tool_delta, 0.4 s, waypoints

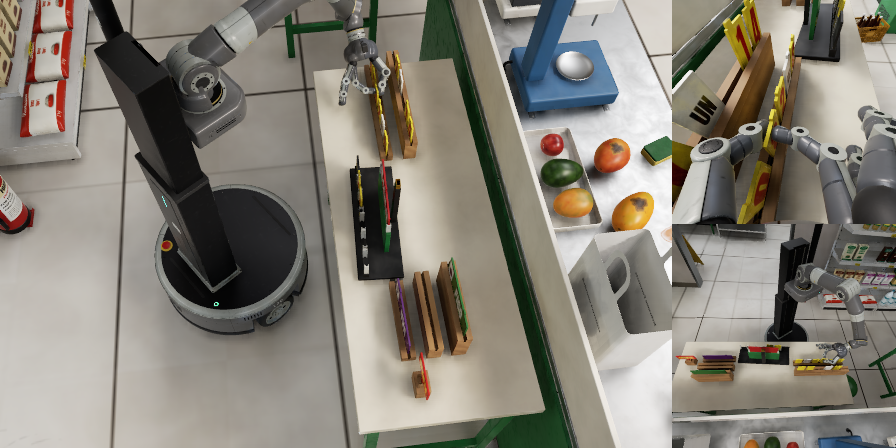R 99 1724 1455, 28 61 -75, -96 11 -26, 0, tips 0 -28 175, 30 103 172, 0 -6 164, -30 103 172. Base. Camera 1798, -1 87 49, 100 1 0

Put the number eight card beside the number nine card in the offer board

R539515487500500500500t500516494i500500500m500488492r500500500 B500500500
